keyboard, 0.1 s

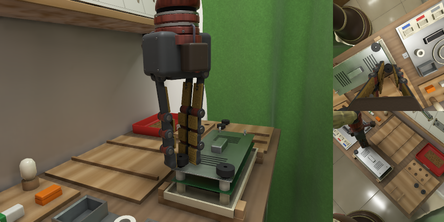R 17 147 352, 0 100 0, -82 0 -57, 24. Camera 1056, -1 22 97, 100 3 0

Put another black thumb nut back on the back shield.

> e13 x5
